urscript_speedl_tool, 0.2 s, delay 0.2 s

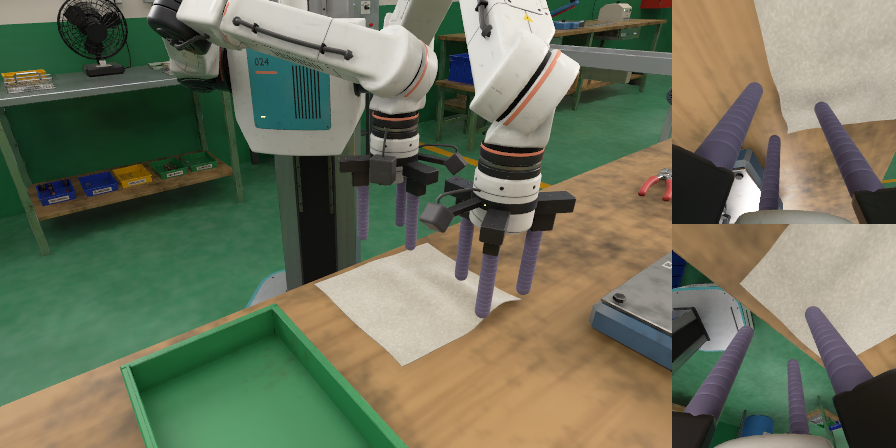R 76 331 609, 0 100 0, 56 0 -83, 71. L 181 331 454, 0 100 0, -56 0 83, 72. Camera 1198, -1 46 89, 100 3 0

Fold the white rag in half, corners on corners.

speedl(in_tool([-0.050, 0.006, 0.000, 0.00, 0.00, 0.00]), a=5) # right
rq_move(98) # right
speedl(in_tool([0.046, -0.005, -0.001, 0.00, 0.00, 0.00]), a=5) # left
rq_move(97) # left
